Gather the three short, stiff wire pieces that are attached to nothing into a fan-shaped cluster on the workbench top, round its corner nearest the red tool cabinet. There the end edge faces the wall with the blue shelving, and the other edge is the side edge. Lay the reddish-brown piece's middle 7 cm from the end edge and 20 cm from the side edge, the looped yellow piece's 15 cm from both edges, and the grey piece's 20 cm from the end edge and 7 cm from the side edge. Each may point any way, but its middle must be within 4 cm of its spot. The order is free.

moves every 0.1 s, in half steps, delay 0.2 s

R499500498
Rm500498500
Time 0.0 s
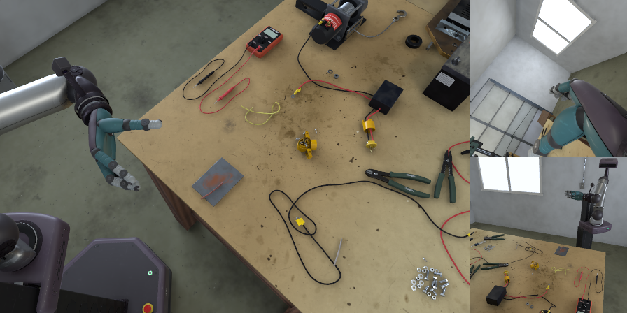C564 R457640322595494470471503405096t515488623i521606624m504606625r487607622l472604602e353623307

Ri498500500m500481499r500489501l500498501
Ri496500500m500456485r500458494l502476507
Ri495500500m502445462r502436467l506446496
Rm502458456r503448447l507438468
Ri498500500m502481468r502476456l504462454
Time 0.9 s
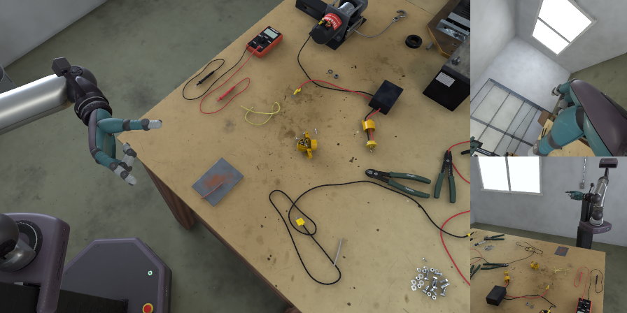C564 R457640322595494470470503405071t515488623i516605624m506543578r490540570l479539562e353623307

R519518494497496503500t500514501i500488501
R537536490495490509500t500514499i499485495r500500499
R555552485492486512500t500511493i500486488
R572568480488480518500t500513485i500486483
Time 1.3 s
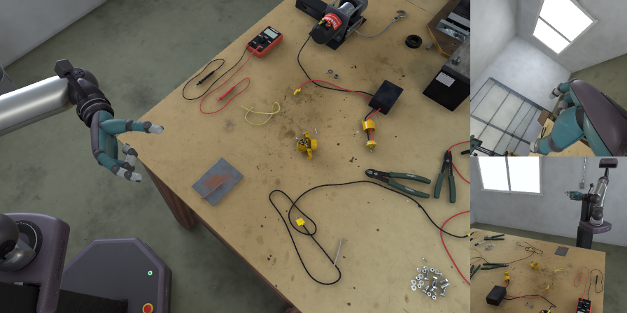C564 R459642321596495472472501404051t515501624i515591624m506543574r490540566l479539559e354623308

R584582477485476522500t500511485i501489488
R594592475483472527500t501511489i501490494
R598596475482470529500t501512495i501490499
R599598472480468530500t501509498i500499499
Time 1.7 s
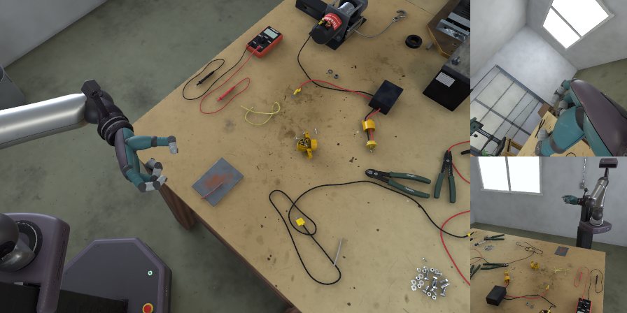C564 R470653319598502482482493402030t516515610i516576608m506543574r490540566l479539559e356624310

R599598472481466532500t501509497i501495497m500500499r500500498l500500499
R597598473481466532500t501500500i501495500m500500501r500500499l500500501
R596596474479464533500t501505500i501496501l500500501
R596596474479464533500t500500501i500497502m500500501r500500501
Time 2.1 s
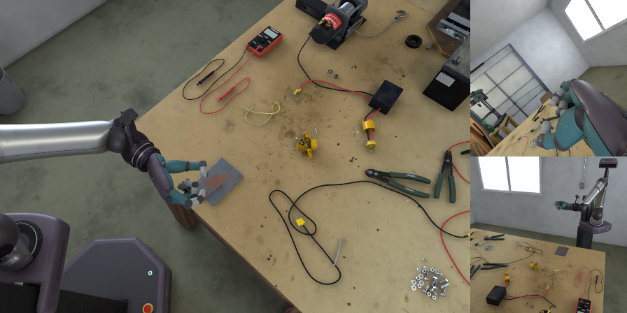C564 R489671316598519500504480402014t517527605i517568606m506543574r490540565l479539559e365626316

R595594472479464533500t500502500i500498500
R595594472479466533500t500502500
R594592475479466533500t501508497i502491496m500500498r500500499l500500498
R594592475479466533500t500501500i500499500m500500499r501500500l500500499
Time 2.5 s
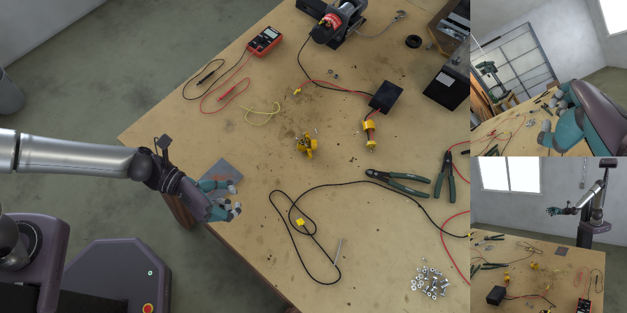C564 R504686313592536516527471408011t517528606i518565608m506543575r490540566l479539560e376630320

R594592475479466533500t501505498i501494498m500500498r500500498l500500499
R596594474479466533500t500497502i499504502m500500501r500500501l500500501
R597596473479466533500t500498501
R599598472481466532500r500500501
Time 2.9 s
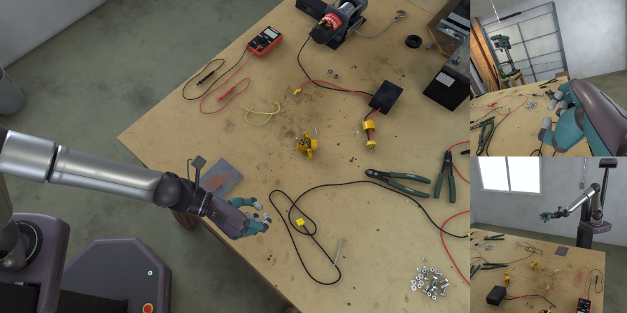C564 R517700310582552525546468417004t518533605i519560606m506543573r490540565l478539559e387634322

R601598472480466530500
R601598472480466530500
R603596471481468528500
R601594472483470527500
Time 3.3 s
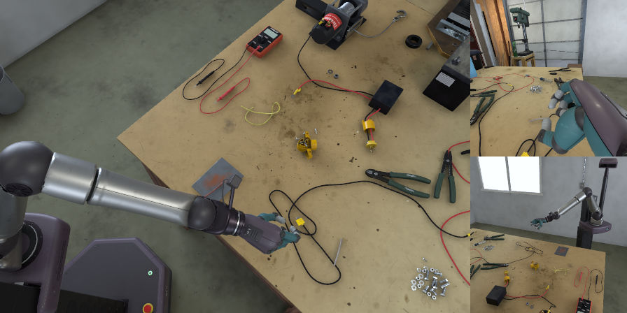C564 R535719307563570533568470434008t518530606i518564608m506543574r490540566l478539560e408647313

R601594472484472524500
R593588473486478519500
R583578475491486510500
R566562482495492504500
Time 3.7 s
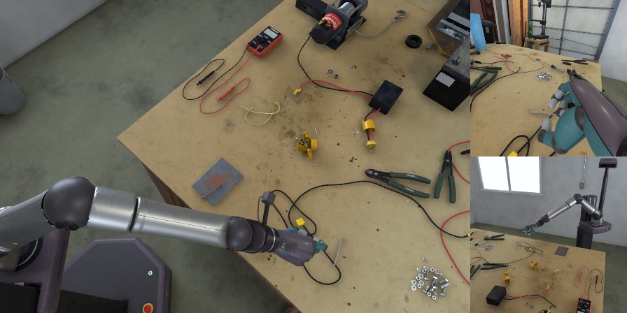C564 R551735303547582534582475448008t518530606i518564608m506543574r490540566l478539560e423664302

R549546488
R533530495
hold
hold
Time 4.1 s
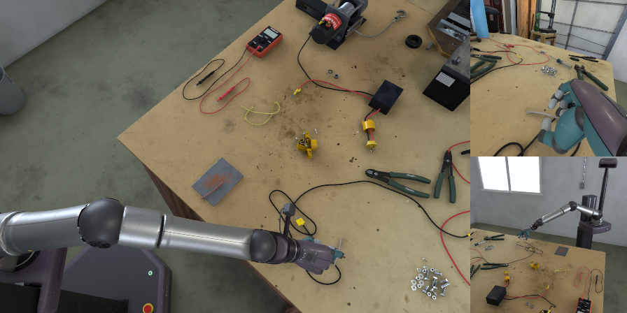C564 R560743300543583534584476451008t518530606i518564608m506543574r490540566l478539560e429677299

hold
hold
hold
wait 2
R497496499
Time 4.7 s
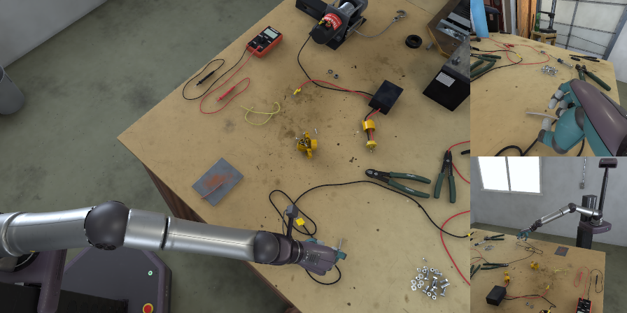C564 R561745300544583534584476451008t518530606i518564608m506543574r490540566l478539560e431681299

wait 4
Rt500496505i498505507
Rt500485515i497519516
Rt500472518i497533516
Rt499467511i499532508
Rt499473503
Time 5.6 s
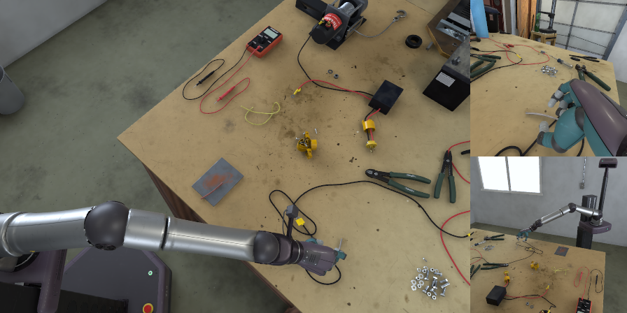C564 R561744300544583534584476451032t518516621i515583624m506543574r490540566l478539560e431681299

Rt498485499i501510498
Rt498493499
hold
hold
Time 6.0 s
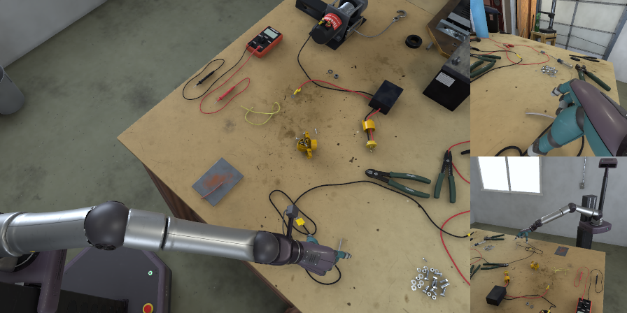C564 R561744300544583534584476451070t516489623i515606624m506543574r490540566l478539560e431681299

R507504495506500498500t500512501i500488502
R516510487512502497500t500516501
R528520479519504494500t500514501i500487501
R535526474525504492500t500511500i500489500
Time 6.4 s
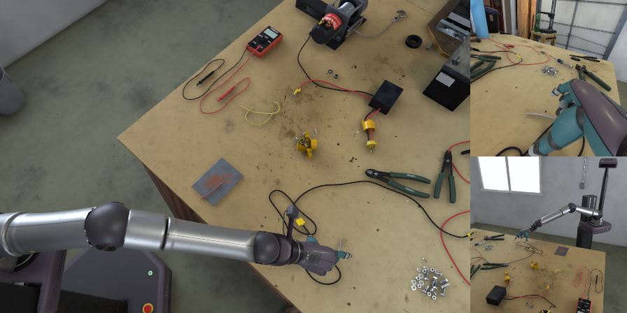C564 R563745299544582536584476451056t515498625i515596626m506543574r490540566l478539560e432683297

R536532473527504491500t500513500i500489500
R531536471527506491500t500513500i500489500
R523538477521504493500t500511500i500489500
R513534486t500509500i500488500
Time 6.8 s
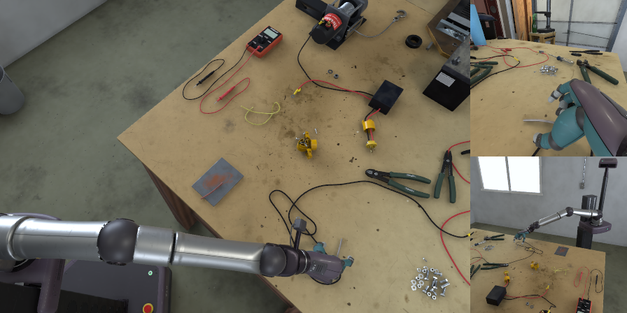C564 R568749296548576545582480447037t515511625i515584626m506543574r490540566l478539560e434692293

R507524491507502497500t500508500i500488500
Rt500509500i500488500
Rt500508500i500494500
Rt500504500i500495500
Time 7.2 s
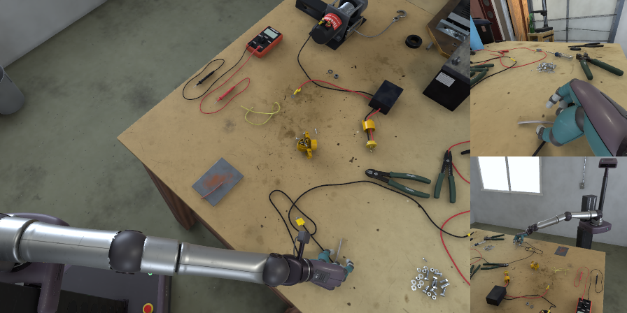C564 R571754294550571549581482444019t515523625i515570626m506543574r490540566l478539560e435705290

Rt500502499i500495499
Rt500510497i501487497m500500498r500500498l501501498
Rt500501500i499500500m500501500r499500500l501500500
Rr500500501
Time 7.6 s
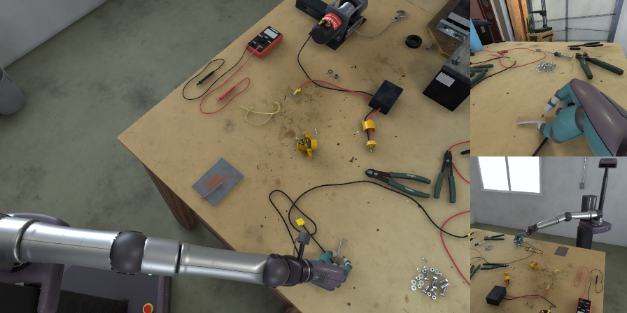C564 R571754294550571550581482443009t515529624i516563625m506543574r490540566l478539560e435707290

R494498502m500500501r500500501
hold
Ri500501500
hold
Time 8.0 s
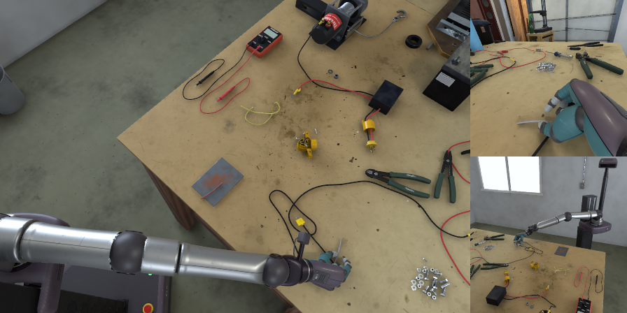C564 R571755294551571550580482443009t515530624i515563626m506544574r490540566l479539560e435706289

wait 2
R497500503499498498500
R497500508497494497500
R497502512496492495500
R497502512496490495500
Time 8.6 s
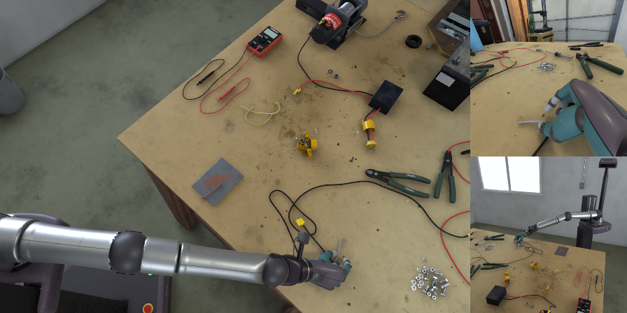C564 R571755294550571550581481444009t515529625i515563626m506544574r490540566l479539560e435706289

R496504511498492496500
R497504508499494498500
R495506504
R496506502
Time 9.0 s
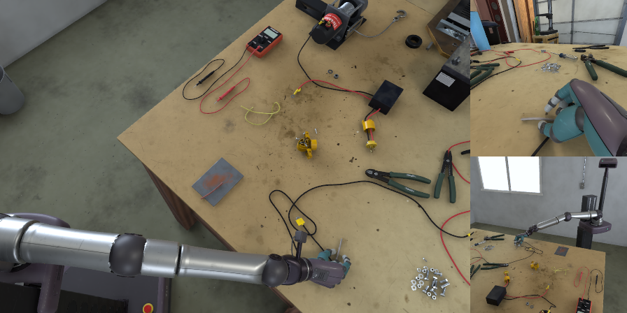C564 R571756296549570551583479448009t515529625i515563626m506544574r490540566l479539560e435707288

R496508502t499500500
R498498501
hold
hold
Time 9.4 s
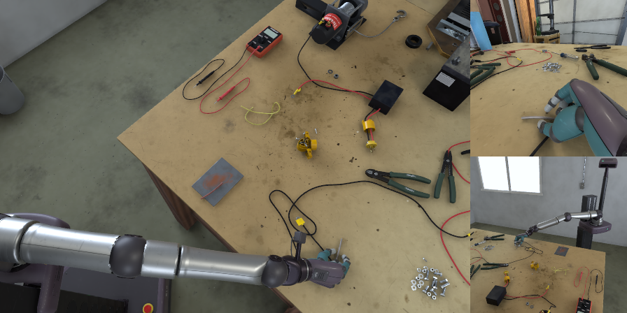C564 R571756296549570551583479449008t517530624i515563626m506544574r490540566l479539560e435708288

R496498502t498499500
hold
Rt498499500
Rt498501500i500497500
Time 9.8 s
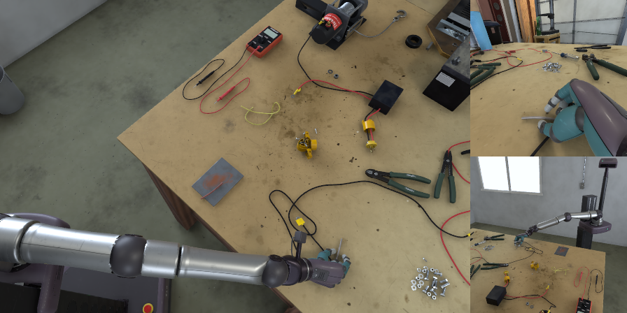C564 R571756296549570551583479449008t516530624i515563626m506544574r490540566l479539560e435708288

Rt499503499i500496499
Rt500507498i501492498m500500498r500500498l500501498
R498498501t501512497i502489497m500500497r500500497l501500497
Rm500500497r500500497l501500497
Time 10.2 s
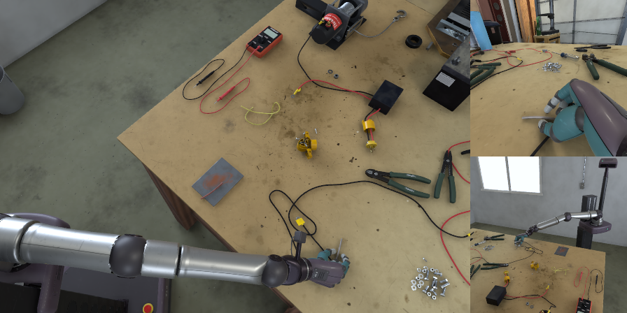C564 R571756296549570551583479449003t515533623i516559625m506543574r490540566l479539559e435708288

Rt499495502i499505502m500500499r500500499l501500500
R496498502t499493502m500500502r500500502l500500502
Rt499496502i499504502m500500503r500500503
Rt500502500i500498500r500500502
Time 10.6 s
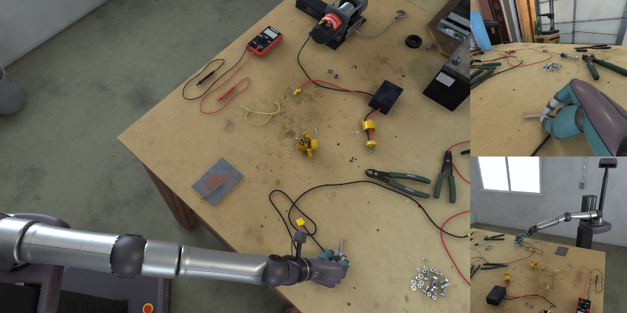C564 R571756296549570551583479449000t515535624i516558625m506544572r490540564l479539558e435708288

Rt500507498i501492497m500500499r500500499l500500499
Rt501510497i502489496m500500497r500500497l500500497
Rl501500497
R496500502t500495502i499506502m500500502r500500502l500500502
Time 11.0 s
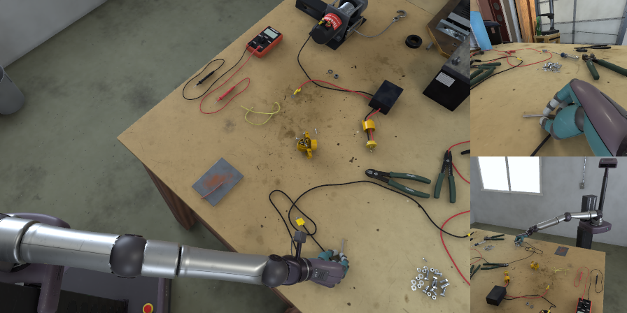C564 R571756296549570551583479449000t516540623i517552623m506544572r490540564l479539558e435708288

Rt500499501i500502501m500500502r500500502l500500502
Rt499497502i499505502m500500503r500500502l500500503
Rt500501500i499500500m500500501l500500501
Rt500506498i500495498m500500499r500500499l500500499
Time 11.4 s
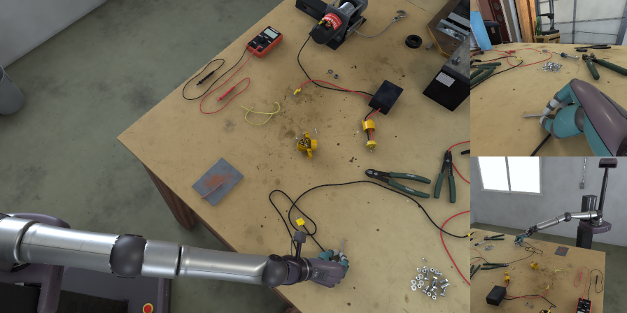C564 R571756296549570551583479449000t516538624i517555625m506544574r490540565l479539559e435708288

Rt501510497i502490497m500500497r500500497l501500497
Rt501509497i502491497m500500497
Rt499497501i499504501m500500499r500500499l501500500
Rt499501501i499499501m500500503r500500503l500500503
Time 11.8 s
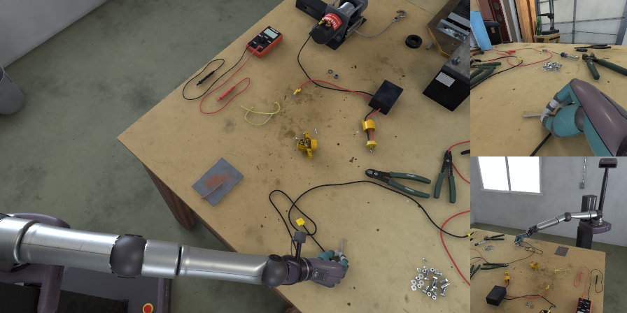C564 R571756296549570551583479449000t516542623i517552624m506544572r490540563l479539557e435708288

Ri499499501
Rt500503501
Rt500503499i500497499
Rt500508497i501492497m500500498r500501499l500500499
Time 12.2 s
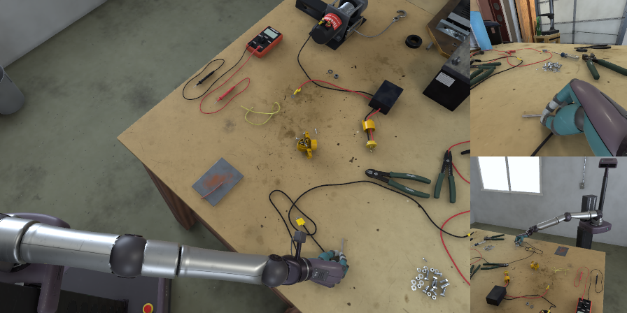C564 R571756296549570551583479449000t515541625i516554626m506543574r490540566l479539560e435708288

Rt501512496i502488496m500500497r500500497l500500497
Rt501512496i502488496m500500497l501500497
Rm500500497r500500497
Rt501510496i502489496m500500497r500500497l501501497
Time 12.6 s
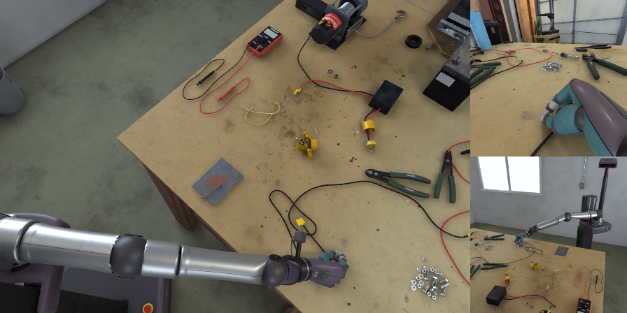C564 R571756296549570551583479449000t515542624i516553626m506544572r491540564l479539558e435708288

Rt501512496i502488496m500500497
Rm500500497r500500497l500500498
Ri502488495m500500497r499500497l500500498
Rt501511496i502489496m500500497l500500498
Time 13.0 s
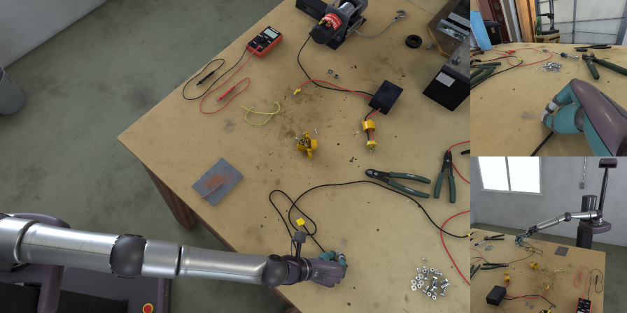C564 R571756296549570551583479449000t515543624i516552626m506544568r491540561l479540555e435708288

Rt501513495i502487495m500500497r500501498l500501498
R494490502501502502500t502518493i503482493m500501499r500502500l500501500
R493480503502506506500t503519492i504480491m500500501
R488470507506512513500m500500502r500501501l500500502
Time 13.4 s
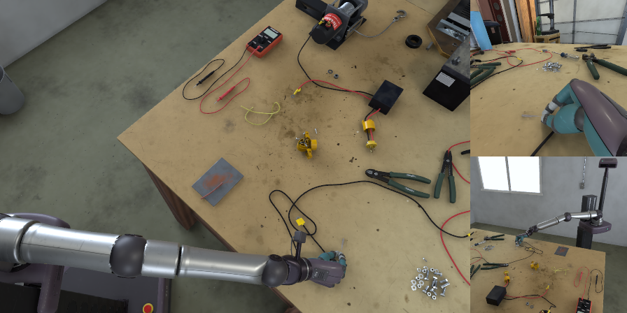C564 R571756296549570551583479449000t514543624i517552626m506544565r490541558l479540552e435707288

R482468510508518518500t502516494i502484493m500500502r500500501
R474468511509524527500t501505498i501495498m500500503r500500502
R469470509511530530500t500475503i498524503m500500505r500499504l500500502
R465474511512532532500t500450500i497547500m500500506r500499505
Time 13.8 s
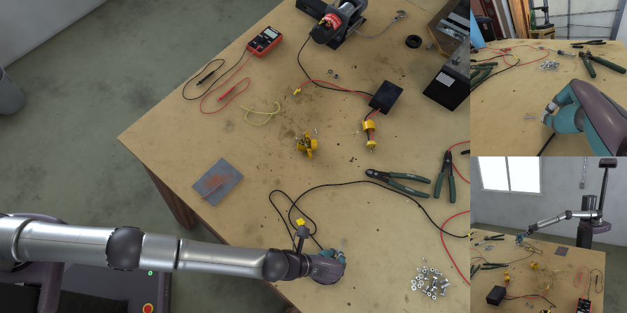C564 R568752298547573550580489442000t514543624i516552626m506544567r490541560l478540554e435698293

R465478511511530530500t501448498i499551497m500500505r500499505
R469482509508524525500m500500502l500500502
R475488507506518519500m500500501
R483490505m500500501
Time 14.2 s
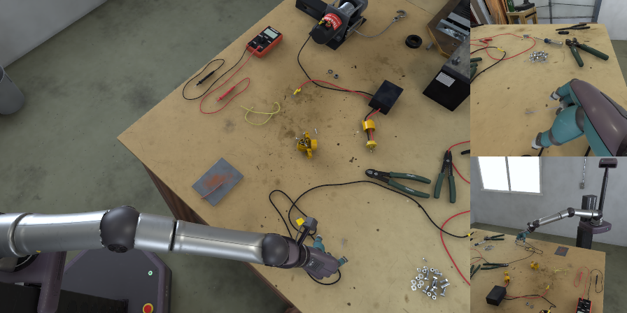C564 R563749300542577548571505429064t515492624i515600626m506544574r490540565l478540556e434691301

R491494504502506506500l500500501
R494498502l501499502
hold
hold
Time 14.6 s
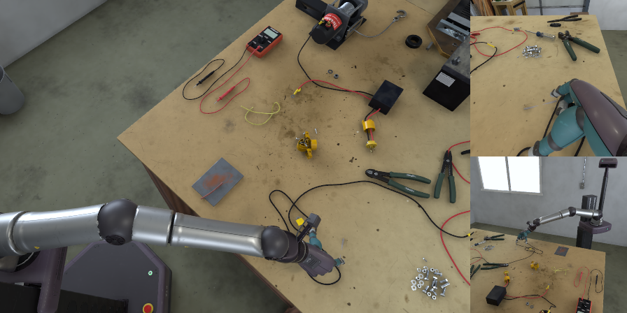C564 R561748300541578547567510426069t515488623i515601625m506544574r490540566l479540559e433689303

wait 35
R499500503
R502504504500502500500
R504508505503502501500
R506510504503502501500
R508510503503504501500
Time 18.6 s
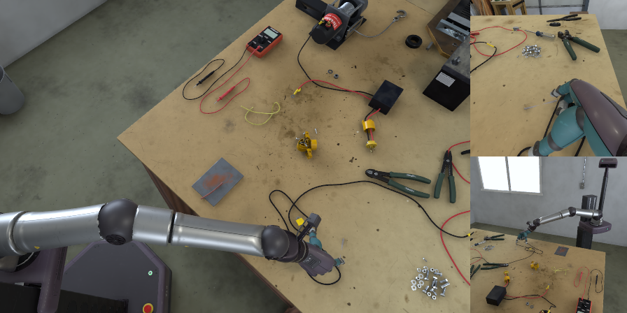C564 R562748301541578547566510426070t515488623i515602625m506544574r490540566l479539559e434691303

R508508503
R506510504502502499500
R503510503502502499500
R503512503502502499500
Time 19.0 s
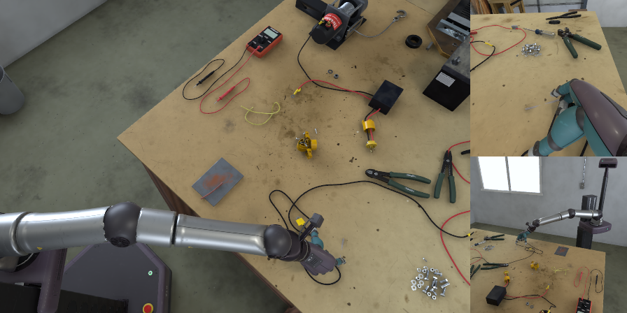C564 R563750301541578547565512425070t515488623i515602625m506544574r490540566l479539559e435695303

R502512504502502499500
R502514504
R499512503
R498510501
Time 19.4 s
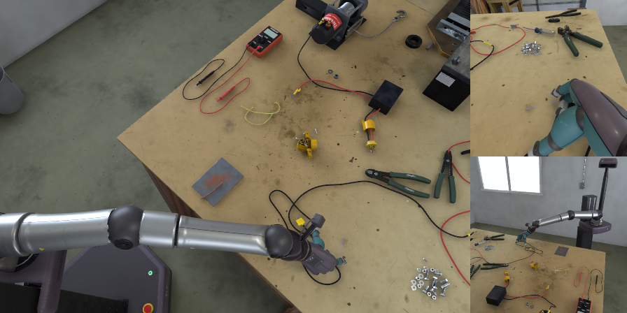C564 R564752302542577548564512424070t515488623i515602625m506544574r490540566l479539559e435699302

R498506501
R498508501
R498508501
R496508500
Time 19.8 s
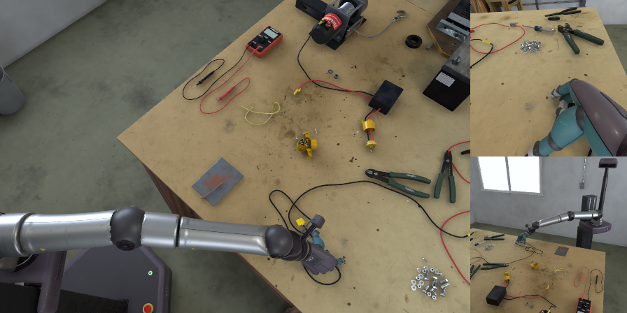C564 R565754302542577548564512424070t515488623i515602625m506544574r490540566l479539559e435701302

R496506500
hold
hold
hold
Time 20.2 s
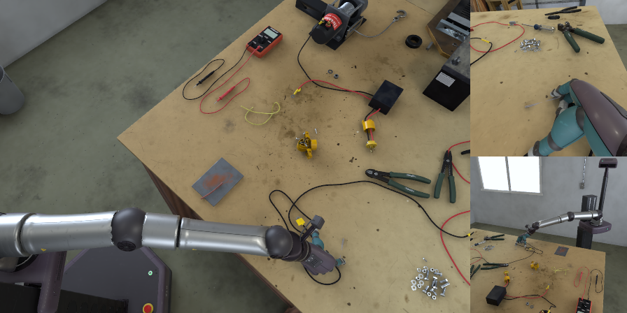C564 R565755302542577548564512424070t515488623i515602625m506544574r490540566l479539559e436701302

Ri500504499
Ri500505498
R496500502
R493500505500502500500
R491500508
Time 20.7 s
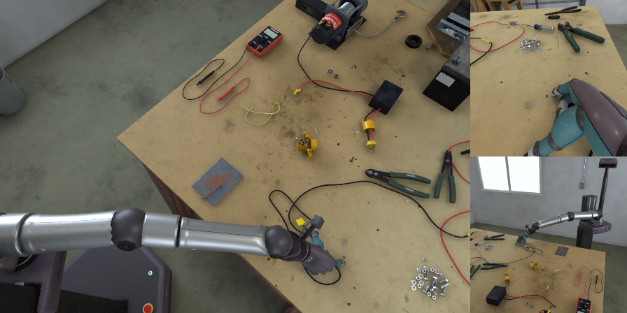C564 R565756302542577548564512424071t515488623i516605624m506544574r490540566l479539559e436701302

R488498514503504501500i499501500
R487498516
R486498517503504501500i499498501
R485498520501504502500i499497501
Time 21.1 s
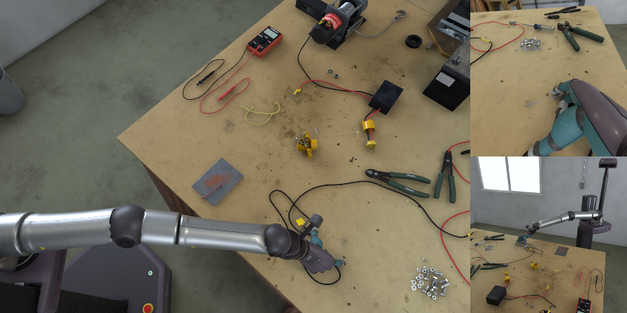C564 R564756303542577548563513423073t515488623i516609622m506544574r490540566l479539559e435698305

R484498522501504502500
R484498522501506502500i499497501
R482498523503506501500i499497501
R482498523
